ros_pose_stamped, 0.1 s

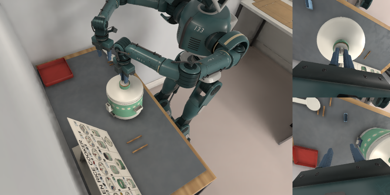R 501 -219 223, 0 0 -100, -49 87 0, 54. L 492 3 244, 0 0 -100, -18 98 0, 15. Base. Camera 806 659 1046, -35 -50 -79, -86 52 5
right_pose: {position: {x: 0.5013, y: -0.2189, z: 0.2234}, orientation: {x: 0.253, y: -0.967, z: 0.000, w: 0.000}}
right_gripper: {position: 0.0544}
left_pose: {position: {x: 0.4924, y: 0.0033, z: 0.2436}, orientation: {x: 0.090, y: -0.996, z: 0.000, w: 0.000}}
left_gripper: {position: 0.0147}
base: {forward: 0.0000, left: 0.0000, turn_left: 0.000}

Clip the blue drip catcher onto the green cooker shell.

right_pose: {position: {x: 0.4870, y: -0.2191, z: 0.2051}, orientation: {x: 0.129, y: -0.992, z: 0.000, w: 0.000}}
left_pose: {position: {x: 0.4859, y: 0.0235, z: 0.2625}, orientation: {x: 0.090, y: -0.996, z: 0.000, w: 0.000}}
